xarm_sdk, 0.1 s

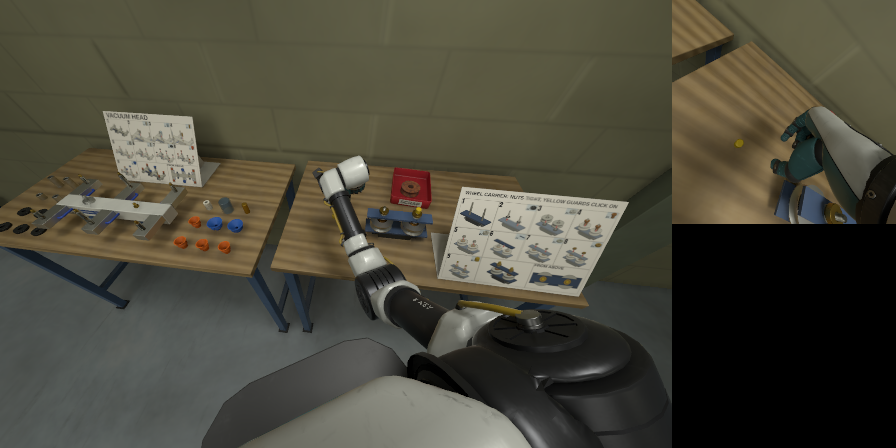R 604 -299 115, -1 0 -100, 88 -47 -1, 19, tips 15 23 125, 15 70 125, 6 44 74, -10 40 66, -21 39 60. Base. Head -22 50. Camera 64 -32 692, 59 -24 -77, -37 -93 0
arm.set_servo_cartesian([604.2, -298.5, 114.7, -179.5, 0.4, 62.0])
arm.set_gripper_position(166)
arm.move_thumb(14.8, 23.3, 124.8)
arm.move_index(15.1, 70.4, 125.2)
arm.move_middle(6.3, 43.7, 73.7)
arm.move_ring(-10.0, 39.9, 65.8)
arm.move_little(-21.4, 38.9, 59.6)
base.move(0.0, 0.0, 0.0)
head.move(-22.0, 50.0)

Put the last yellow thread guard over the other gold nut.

arm.set_servo_cartesian([619.8, -280.3, 87.4, -179.7, 0.2, 61.9])
arm.move_thumb(15.2, 22.7, 124.3)
arm.move_index(14.9, 70.5, 125.4)
arm.move_middle(6.4, 43.5, 73.3)
arm.move_ring(-10.1, 40.6, 65.2)
arm.move_little(-21.0, 39.2, 59.7)
